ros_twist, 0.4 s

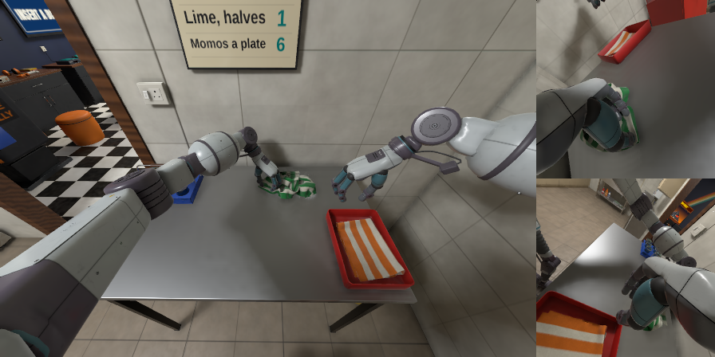R 534 -263 1085, 0 -1 -100, 9 100 -1, 38, tips 21 29 153, 29 87 154, 6 87 154. L 782 4 881, 0 0 -100, 43 91 0, 38, tips 21 -29 153, 30 -87 154, 6 -87 154. Base. Head 0 43. Camera 166 0 1501, 73 0 -68, 0 -100 0

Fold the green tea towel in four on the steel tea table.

right_twist: {linear: {x: 0.000, y: 0.000, z: 0.000}, angular: {x: 0.00, y: 0.00, z: 0.00}}
right_gripper: {position: 0.038}
right_thumb: {thumb_x: 0.000, thumb_y: 0.000, thumb_z: 0.000}
right_index: {index_x: 0.000, index_y: 0.000, index_z: 0.000}
right_middle: {middle_x: 0.000, middle_y: 0.000, middle_z: 0.000}
left_twist: {linear: {x: 0.000, y: 0.000, z: 0.005}, angular: {x: 0.00, y: 0.00, z: 0.00}}
left_gripper: {position: 0.029}
left_thumb: {thumb_x: 0.000, thumb_y: -0.012, thumb_z: 0.000}
left_index: {index_x: 0.000, index_y: 0.011, index_z: 0.000}
left_middle: {middle_x: 0.000, middle_y: 0.013, middle_z: -0.001}
cmd_vel: {linear: {x: 0.000, y: 0.000}, angular: {z: 0.000}}
head: {pan: 0.00, tilt: 0.00}
